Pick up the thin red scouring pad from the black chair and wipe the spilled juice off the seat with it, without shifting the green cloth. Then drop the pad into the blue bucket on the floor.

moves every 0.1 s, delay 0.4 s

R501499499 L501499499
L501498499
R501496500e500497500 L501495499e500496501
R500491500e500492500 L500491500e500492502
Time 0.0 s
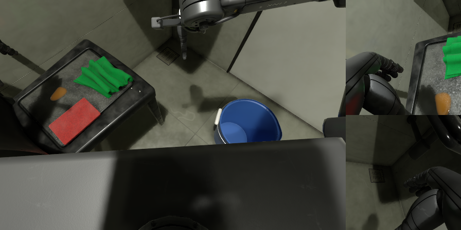C568 R508584343500600500495500600081t513490603i518589604m503589605r489590602l476588586e584528312 L393579318500600500505500400081t513510603i518411604m503411605r489410602l476412586e397486239

R500486500e500487500 L500486500e500486502
R500482499e500483500 L500482499e500482502
R501478499e500478500 L501477499e500478501
R501474499e500475500 L501473499e499476499
R501469499e500472499 L501469499e498475496
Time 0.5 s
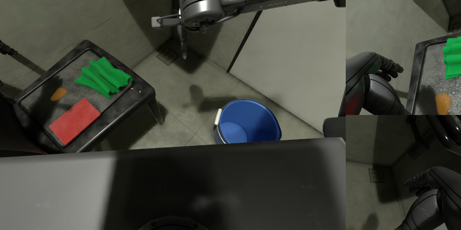C568 R508583343500600500495500600081t513490603i518589604m503589605r489590602l476588586e584526312 L393578318500600500505500400081t513510603i518411604m503411605r489410602l476412586e398485239

R500467499e500471499 L500467499e498475495
R500469499e500472500 L500469500e499474498
R501472500e500474500 L500472500e500474501
R501474500e500475500 L501474499e500474502
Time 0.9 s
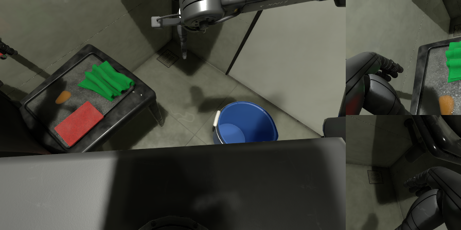C569 R508581341500600500494500600081t513490603i518589604m503589605r489590602l476588586e584525311 L393577315500600500506500400081t513510603i518411604m503411605r489410602l476412586e398483235

R501474500e500474500 L501474499e500474501
R500473499e500474500 L501473499e499474500
R500472499e500474500 L501472499e499474500
R501473499e500474500 L501473499e500473501
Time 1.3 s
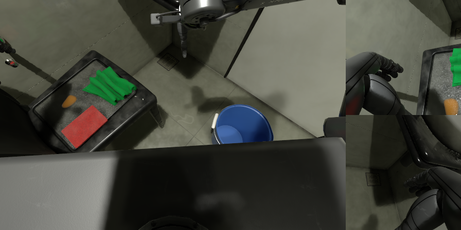C569 R506581340500600500494500600081t513490603i518589604m503589605r489590602l476588586e583526309 L392577314500600500506500400081t513510603i518411604m503411605r489410602l476412586e396485234

R501473499e500474500 L501472499e500474501
R501474499e500474500 L500473499e500474502
R501474499e500474500 L500474500e500474502
R500475499e500475500 L500475499e500474502
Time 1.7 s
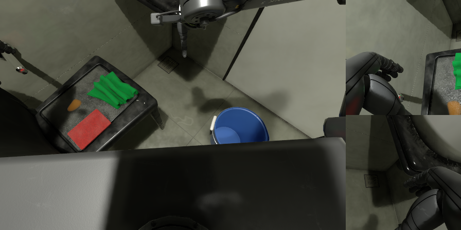C568 R507580342500600500494500600081t513490603i518589604m503589605r489590602l476588586e584525312 L393576316500600500506500400081t513510603i518411604m503410605r489410602l476412586e398484235

R500474499e500475500 L501473499e500475500
R501474499e500475500 L501473499e499475500
R501474499e500475500 L501473499e500474501
R501475500e500475500 L501475499e500474503
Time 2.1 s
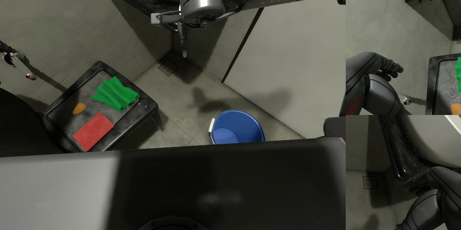C569 R506582342500600500493500600081t513490603i518589604m503589605r489590602l476588586e583526312 L392578316500600500507500400081t513510603i518411604m503411605r489410602l476412586e397486235

R501474500e500474500 L501473499e500474501
R501474500e500474500 L501474499e500474502
R501473499e500474500 L500473499e499474501
R500472499e500474500 L500473499e500474502
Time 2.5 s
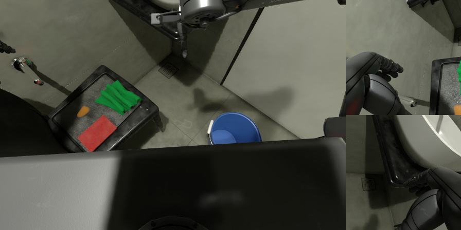C569 R509578343500600500494500600081t513490603i518589604m503589605r489590602l476588586e586522314 L395574318500600500506500400081t513510603i518411604m503411605r489410602l476412586e400482237

R500472499e500474500 L500472500e499474501
R500473499e500474500 L501473500e500474502
R501474499e500475500 L501474499e500474502
R501474499e500475500 L501474499e500474501
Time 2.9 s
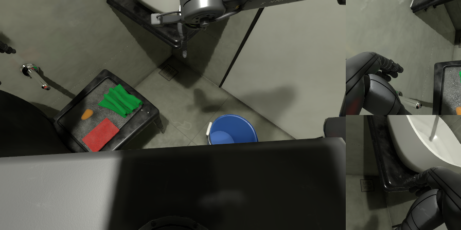C567 R506578343500600500494500600081t513490603i518589604m503589605r489590602l476588586e583522313 L391574316500600500506500400081t513510603i518411604m503410605r489410602l476412586e396482236

R501474499e500475500 L501473499e500475500
R501476499e500476500 L501474499e500475502
R501475499e500475500 L501474499e500475501
R501475499e500476500 L501475499e500475502
